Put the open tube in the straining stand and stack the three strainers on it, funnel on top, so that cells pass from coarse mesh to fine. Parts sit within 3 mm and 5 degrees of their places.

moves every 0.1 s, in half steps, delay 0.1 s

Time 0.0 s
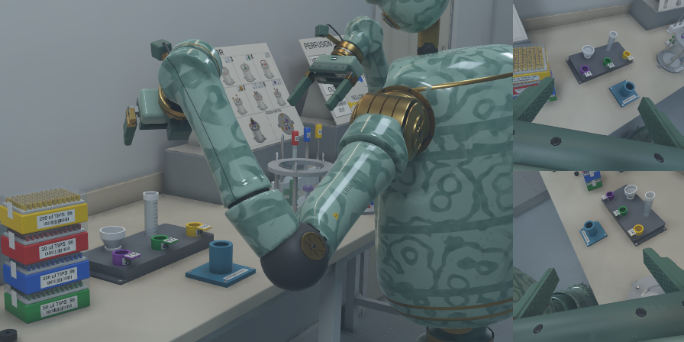C513 R530565683444566450437505577110e591582749 L466564574474558577595500531110e517591510

hold
B496498498
B487493495
R506498499 L506496499 B476486490
B466480485
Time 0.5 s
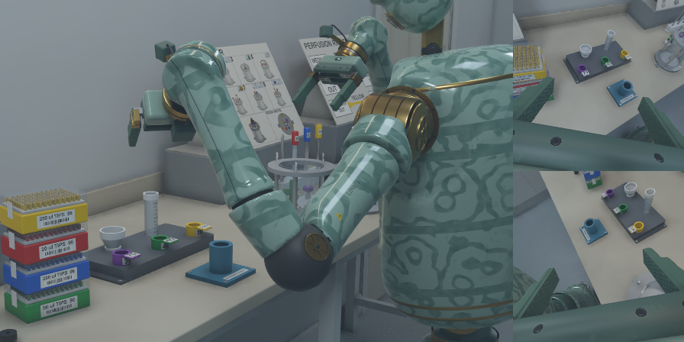C513 R534566684443566450438505578110e595582749 L469565575476558578595500530110e519591511

B459477483
B457477483
B459478483
B466481485
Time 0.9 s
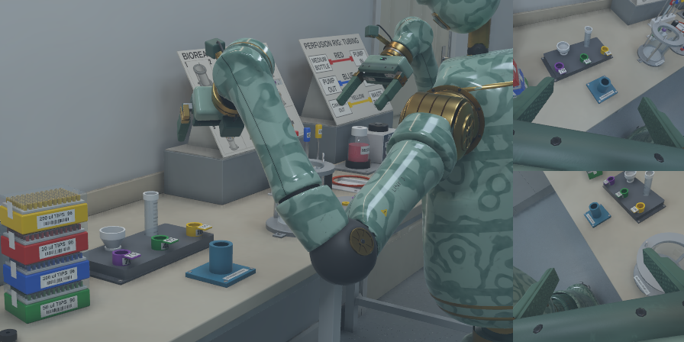C513 R560565688441565453442505581110e621582750 L489564583479558579597500525110e534591516

B475485490
B488492495
hold
hold
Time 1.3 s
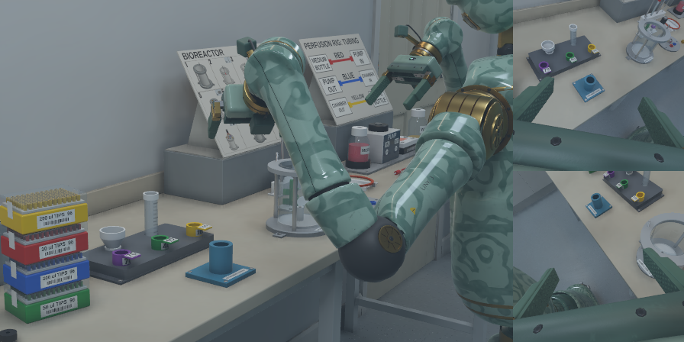C513 R572565690439565455444505583110e638583750 L499564587481558579597500523110e543591518

hold
hold
L490506524498494498500
L475516550498486498493
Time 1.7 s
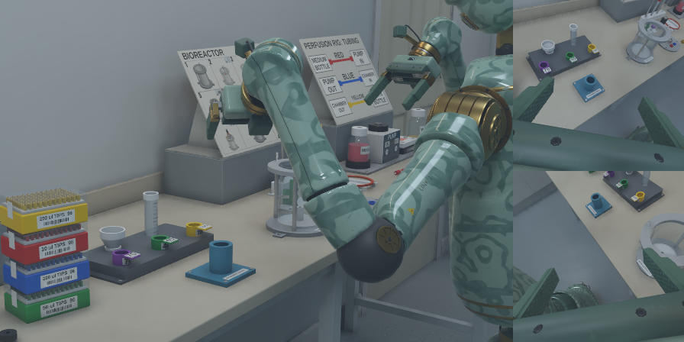C513 R572565689439565455444505583110e638582750 L498564587481558579597500524110e543591518

L465522570497480496500
L461526583495476497489e464486525
L458528588495474497500e457484533
L456530588495474497496e453486540
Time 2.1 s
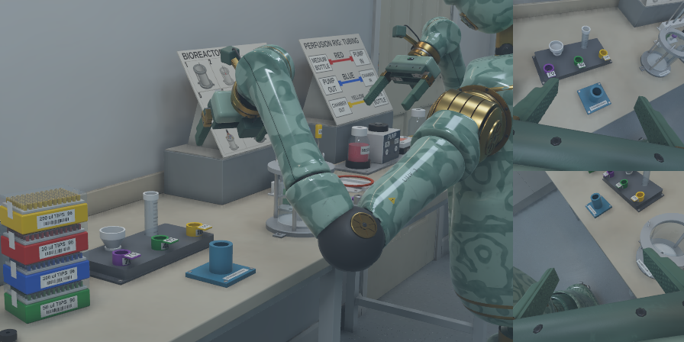C513 R571565690439566455444505583110e638582750 L490570604471562573592498538099e537588522

L456532588495474497500e449492553
L456532590496474499497e448502569
L458532590496474499500e452510579
L460534587497474496500e457508584
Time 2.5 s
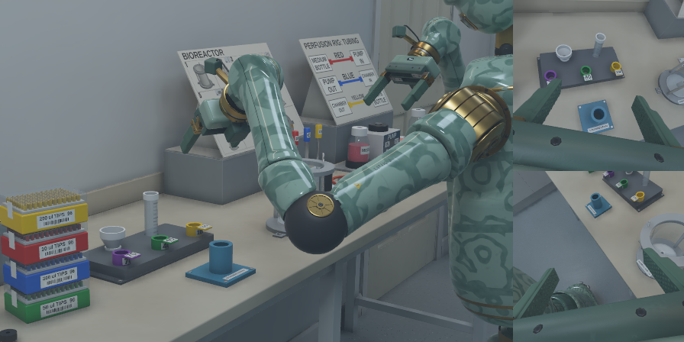C513 R571565690439566455444505583110e638582750 L480577623459566563583498556092e526586534

L460534587497476496500e462494577
L460536587496476499500e463480572
L461538585496476499500e467474572
L461540585496478499500e472470575
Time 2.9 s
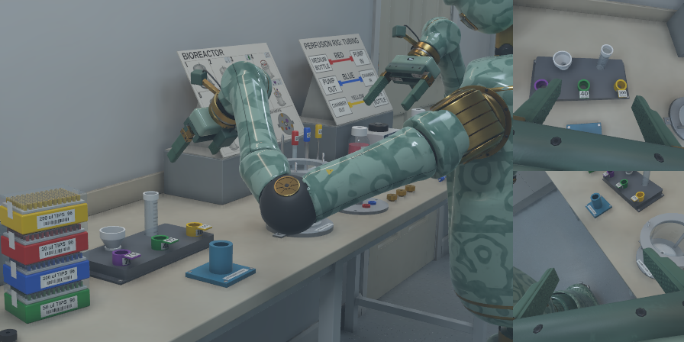C513 R571565689439566455444505583110e638582750 L470586642450570552571498570092e516584551

L465538580496478499500e476468574
L467534574498480498500e480468573
L473528560498484498500e488478563
L478522545498486498500e494484552
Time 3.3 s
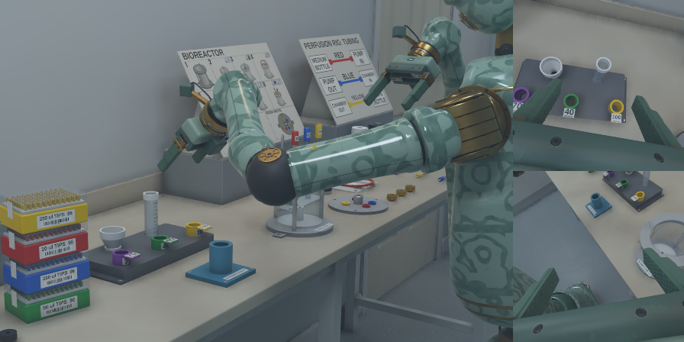C513 R571565690439566455444505583110e638582750 L462594659445572541559500581092e511577568

L487514529e497488535
L493508518500496500500e500492520
L498504509
L501500504500498500500
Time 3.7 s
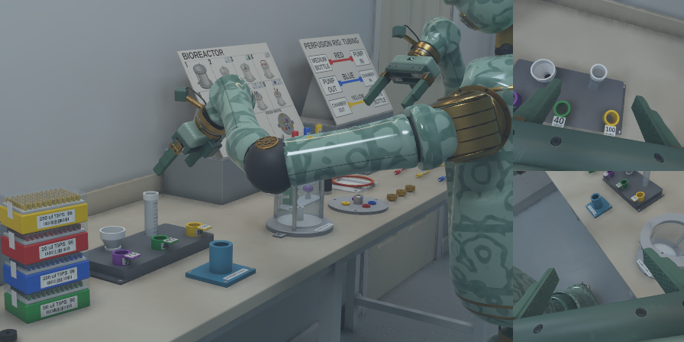C513 R571565690439566455444505583110e638582750 L459597665443573537555500584092e510574576

L502500500
hold
L500502500500500500493
L489516506e499500506
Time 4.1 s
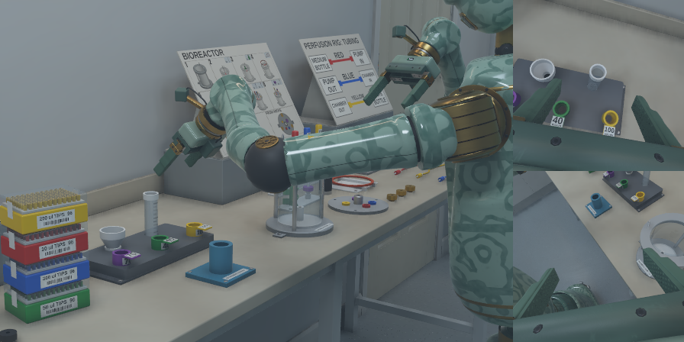C513 R571565690439566455444505583110e638582750 L459598665443573537554500584092e510574577

L478532514500500500481e500498512
L467544521e500498520
L462552524500500500490e501498528
L462556526e505498534
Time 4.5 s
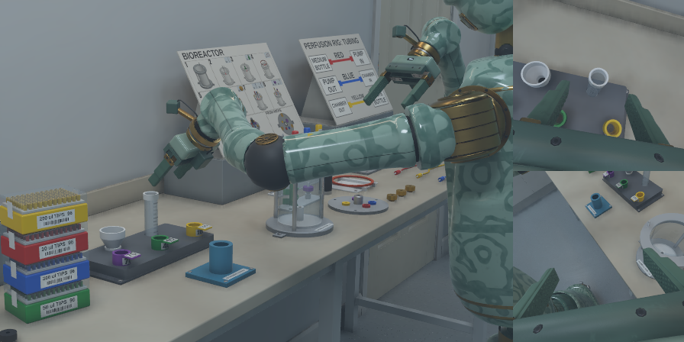C513 R571565690439566455444505583110e638582750 L454606669443574536554500584063e510574580

L464550525502500502495e505496536
L471540518e504496532
L480526512e505496524
L489514508e503498516
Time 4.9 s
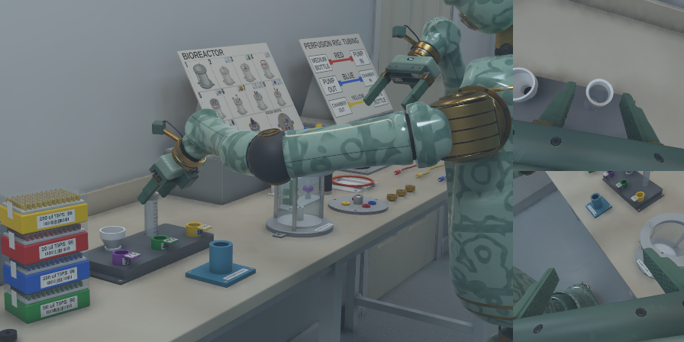C513 R571565690439566455444505583110e638582750 L446617673443573537554500584058e511573588

L494506503
hold
hold
L502498500500500500460
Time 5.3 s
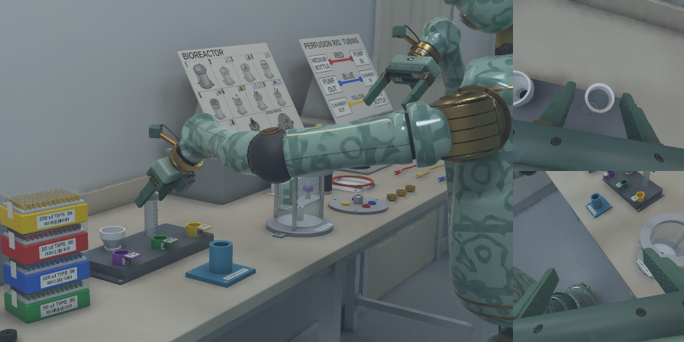C513 R571565690439566455444505583110e638582750 L445618674442573537554500584058e511573590

L502500500500500500460
L500500500500500500460
L500500498500500500490
L500500498500500500490
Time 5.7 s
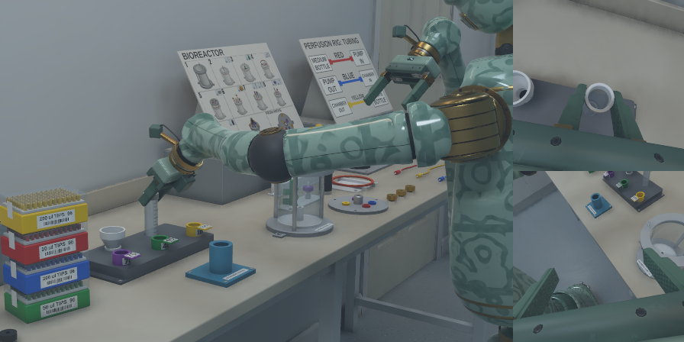C513 R571565690439566455444505583110e638582750 L445618674443573537554500584032e511573590

L500500500500500500490
hold
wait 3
L502474500
L504450497
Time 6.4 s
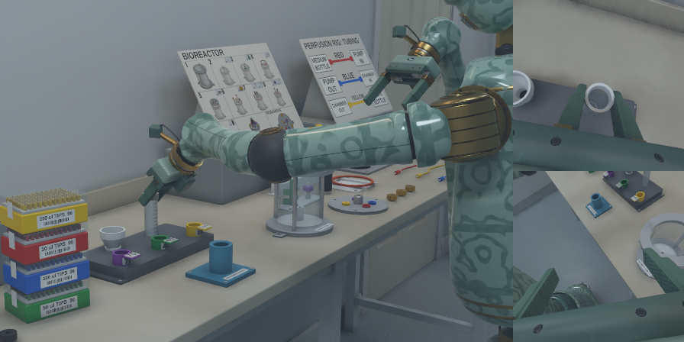C513 R571565690439566455444505583110e638582750 L445618674443573537554500584032e511573591

L513442485
L527448470
L543460449
L558474434
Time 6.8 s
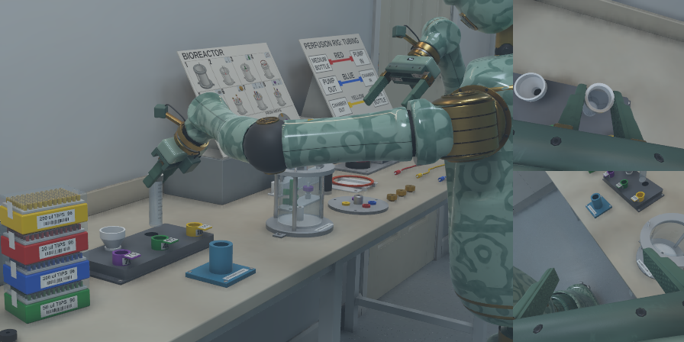C513 R571565690439565455444505583110e638582750 L449606670442573537554500584032e509568584

L565478426
L567480426
L569484425
L569488425
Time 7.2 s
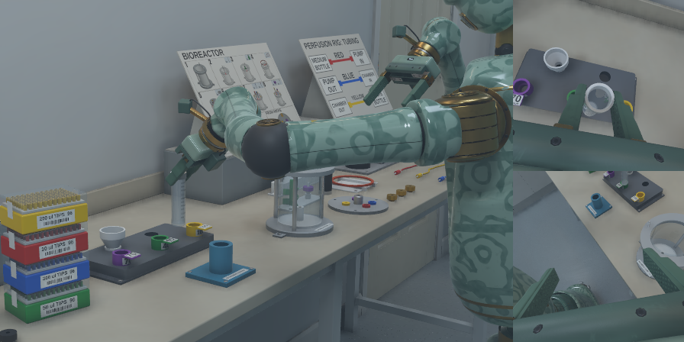C513 R571565690439565455444505583110e638583750 L464601654442572537554500584032e509565565

L567492426
L565494426
L558496434
L549498446
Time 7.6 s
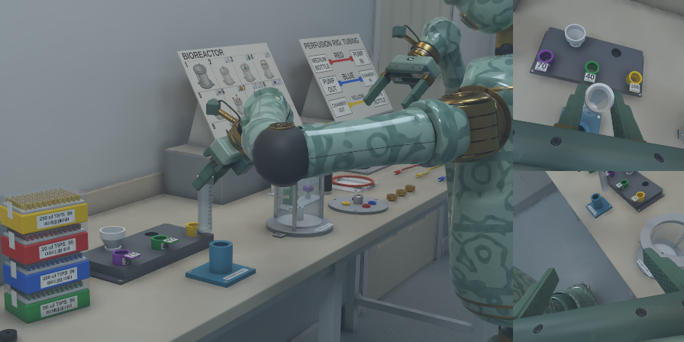C513 R571565690439565455444505583110e638583750 L478600638442573537554500584032e513563547

L536500463
L522502477
L510504490
L504506497
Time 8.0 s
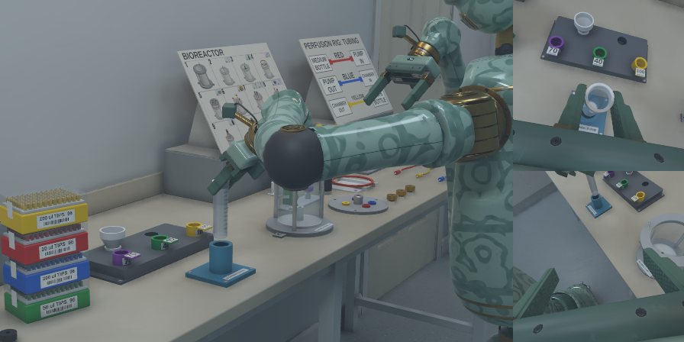C513 R571565690439566455444505583110e638582750 L485600630442573537554500584032e517563538

hold
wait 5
L502498500
hold
hold
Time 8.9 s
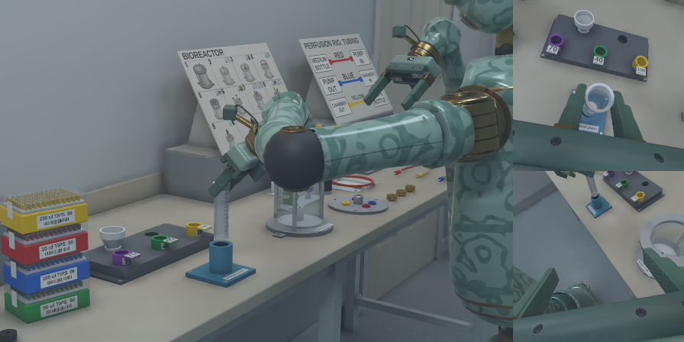C513 R571565690439566455444505583110e638582750 L485600630443573537554500584032e517563538

L502504498
L501508496
L502510498
L502512500
L500514500
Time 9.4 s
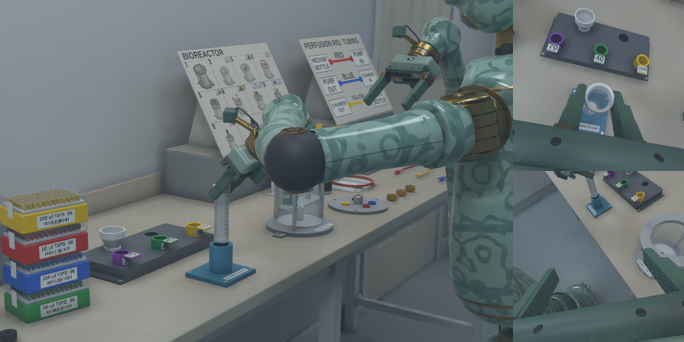C513 R571565690439566455444505583110e638582750 L485602630443573537554500584032e518564537

L500518498e500500500
L502530498
L502540500
L500542500e499500504
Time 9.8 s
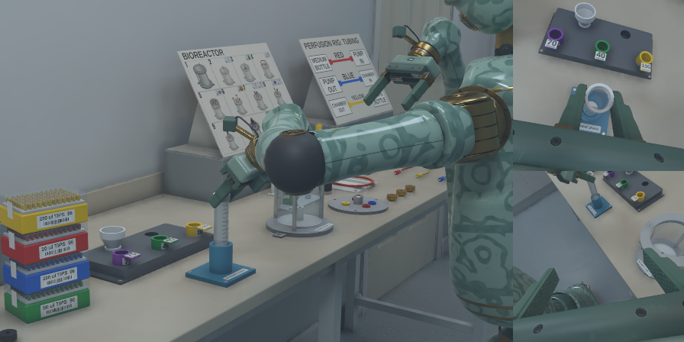C513 R571565690439566455444505583110e638583750 L485607630443573537554500584031e518565537

L500536502e493470507
L502526502500502500500e491454514
L502518498e494462509
L501512496e497478507
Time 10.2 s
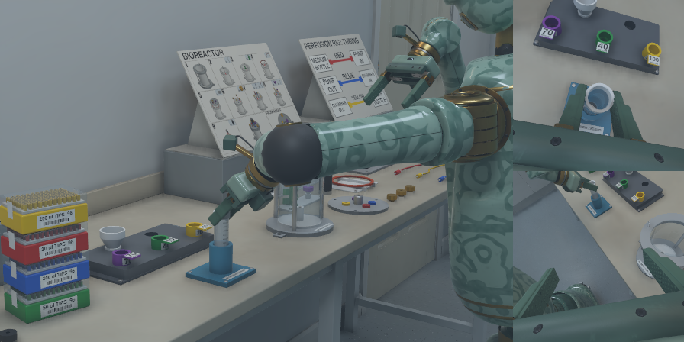C513 R571565690439566455444505583110e638582750 L485615630442573537554500584031e517560539

L500506498500498500527e497486505
Le497490505
L502498500498500500500
L502498500
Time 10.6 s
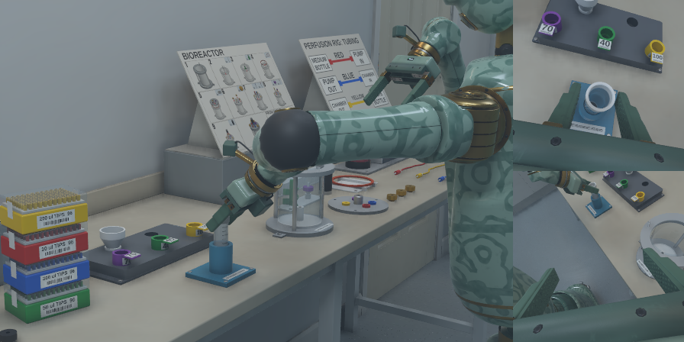C513 R571565690439566455444505583110e638583750 L485617630442573537554500584058e516556540

hold
hold
L486478511
L468460523
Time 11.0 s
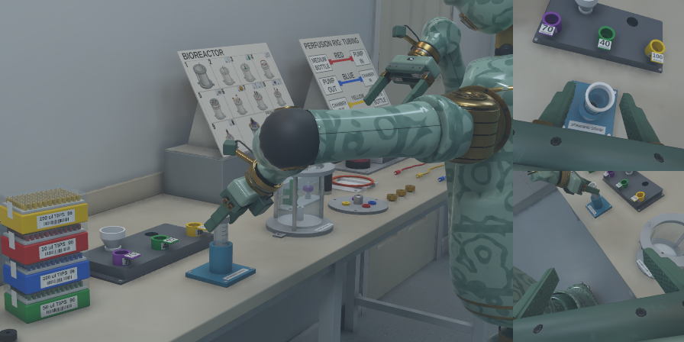C513 R571565690439566455444505583110e638582750 L485617630442573537554500584058e516556540

L444482539500500498500
L426516551497500496500
L419536554497502496500
L421540554499502496500e480514573
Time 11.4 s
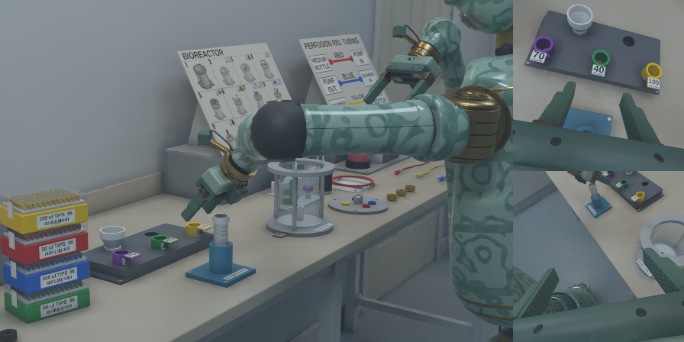C513 R571565690439566455444505583110e638582750 L471615639444575536554501584058e512555549

L430536548499500496500
L439530540
L457524529
L473514517
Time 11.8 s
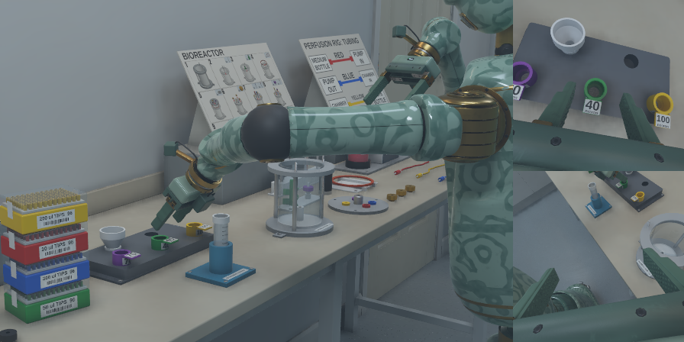C513 R571565690439566455444505583110e638582750 L456623649446577535555500584058e509559563

L489506508500500500500
hold
hold
hold
L500498498
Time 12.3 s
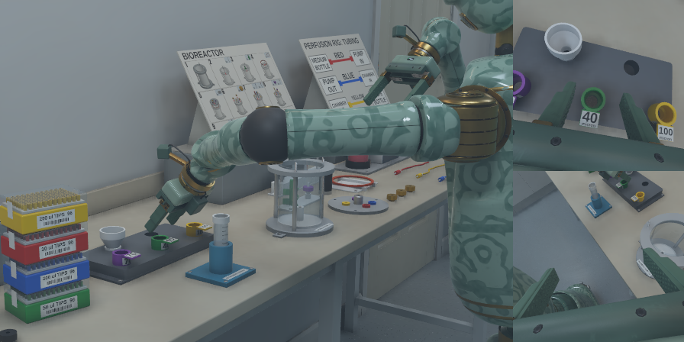C513 R571565690439566455444505583110e638582750 L454625651446577535555500584058e508560567

L500502498
L500516498
L500532498
L498536498
L498530498
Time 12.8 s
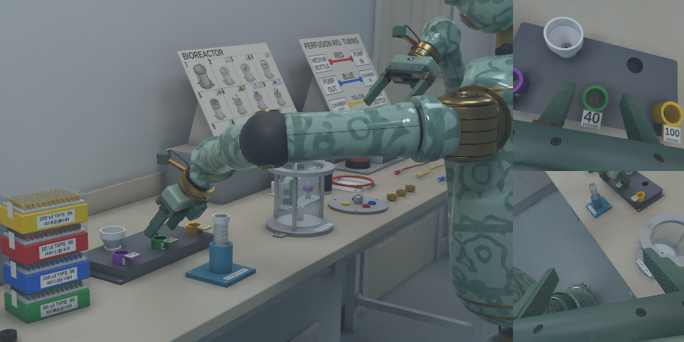C513 R571565690439566455444505583110e638582750 L454629651446577535555500584058e508562568

L500518500
L502508500
hold
L500500498
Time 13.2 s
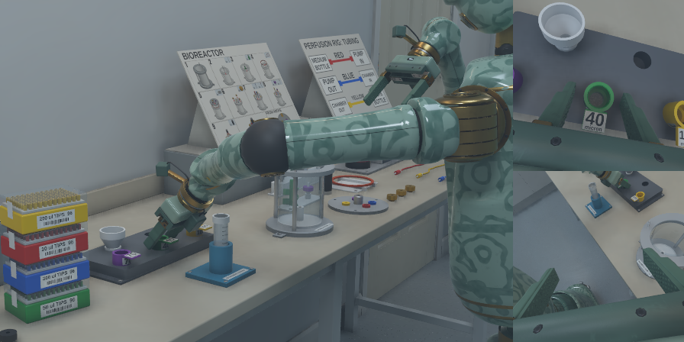C513 R571565690439566455444505583110e638582750 L453633651446577535555500584058e509565569

L500500498500500500460
L500498500500500500460
L502498500500500500460
hold
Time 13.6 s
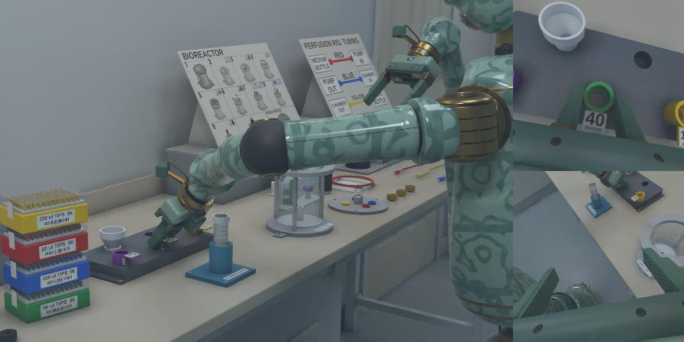C513 R571565690439566455444505583110e638582750 L453634651446577535555500584035e509565569

hold
hold
L502472498
L507444495
L527428483e501454465
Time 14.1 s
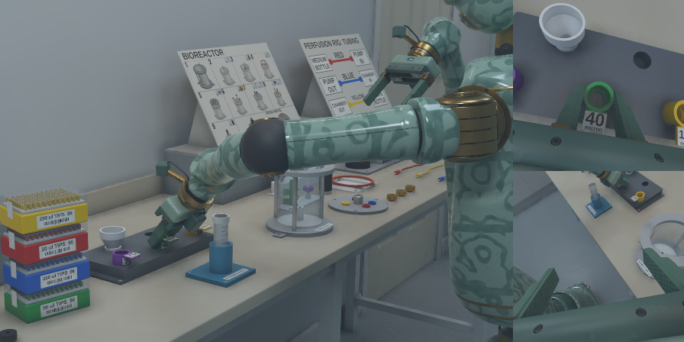C513 R571565690439566455444505583110e638582750 L453632651446577535555500584035e509564568

L547426470e505450450
L558424462
L563428457
L572436453
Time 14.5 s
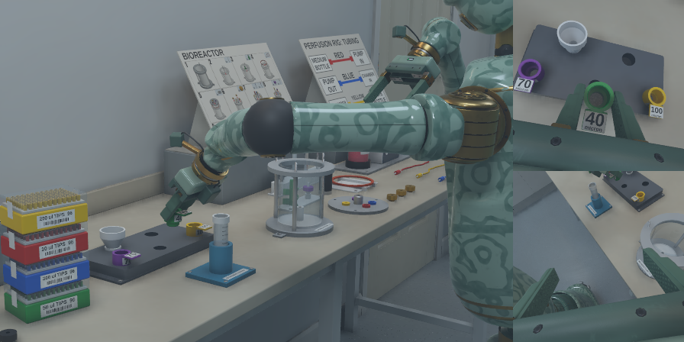C513 R571565690439566455444505583110e638583750 L462615645446576535555500584035e510555558

L578450450
L574470451
L565488455e521492451
L549498468e515494471
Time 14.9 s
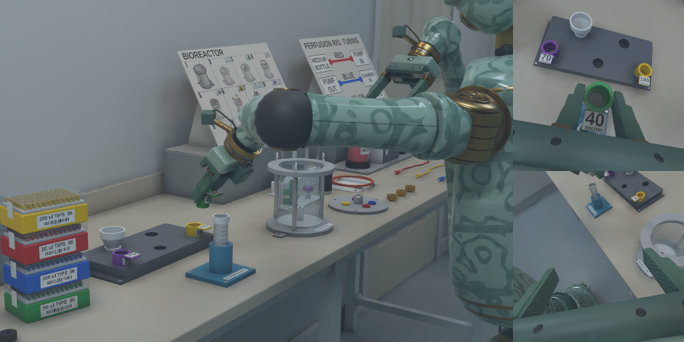C513 R571565690439565455444505583110e638583750 L478604634446576535555500584035e514550544

L531502480
L515502491
L506500497
hold
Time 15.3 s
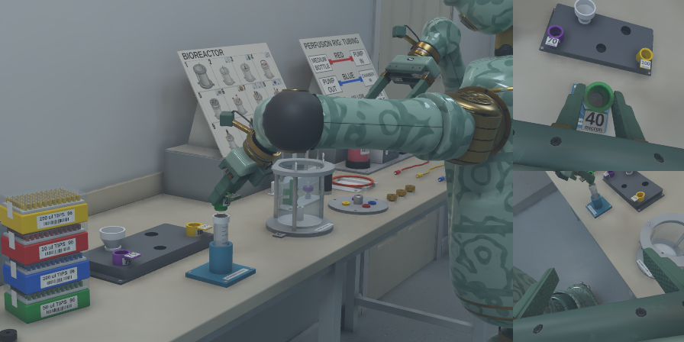C513 R571565690439566455444505583110e638583750 L486604630446577535555500584035e517549539

hold
L500506500
L500512500
L500512500
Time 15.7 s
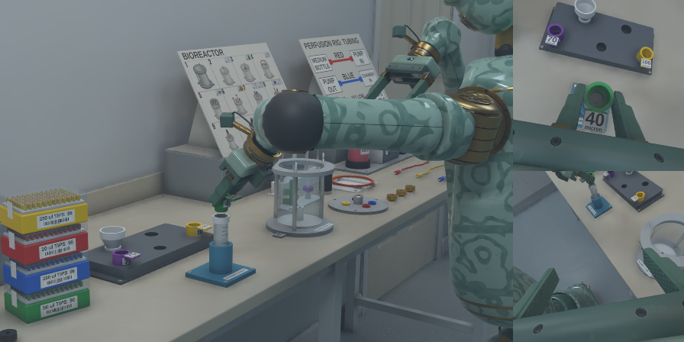C513 R571565690439566455444505583110e638583750 L486605629446577535555500584035e517550539

L500512500
L502512500
L502512500
L500508500
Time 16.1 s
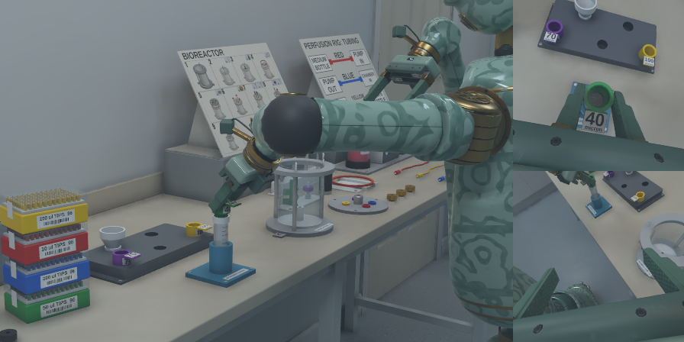C513 R571565690439566455444505583110e638583750 L486608629446577535554500584035e516551539

L500506500
L502506500
L502504500500500500525
hold
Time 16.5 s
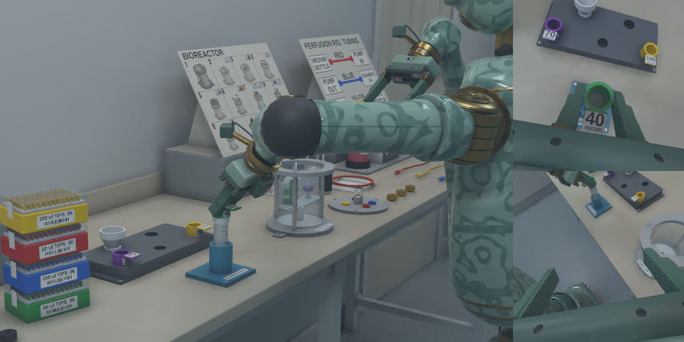C513 R571565690439566455444505583110e638583750 L486610630446577535555500584035e516552539

hold
hold
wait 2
L491476506
L478456510
